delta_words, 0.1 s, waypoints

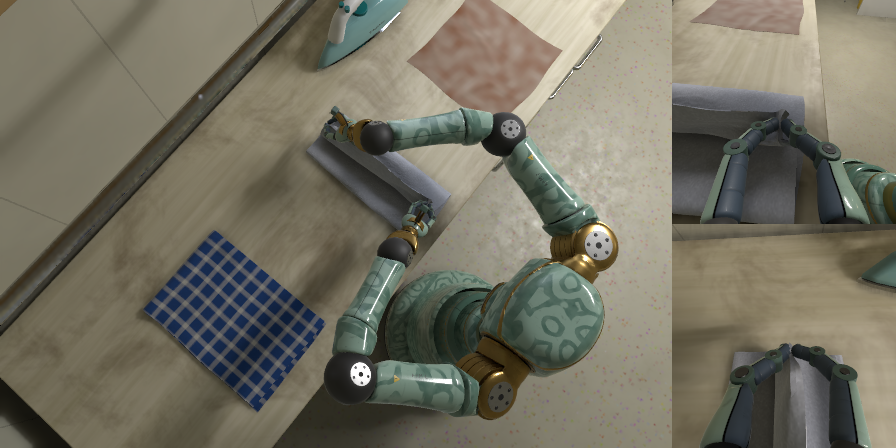R -22 1050 457, -58 68 45, 61 0 79, 0, tips 0 1 95, 0 11 94. L 195 1048 270, 49 54 69, 81 1 -58, 0, tips 0 2 97, 0 -8 98. Camera 1110, 0 98 22, 100 0 0

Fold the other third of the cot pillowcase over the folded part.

R left 17 down 26 near 25 cw 1 tipright 1t500512491i500481491 L left 18 down 29 near 26 tipaway 1 tipright 1 open 1t500482489i500529481
